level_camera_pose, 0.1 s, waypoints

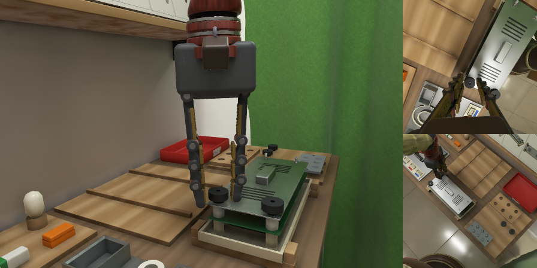R 17 151 353, 1 100 0, 100 -1 2, 33. Camera 1056, -1 22 97, 100 3 0
R504538338501600500600499502033

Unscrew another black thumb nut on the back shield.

R504538338501600500595499470033
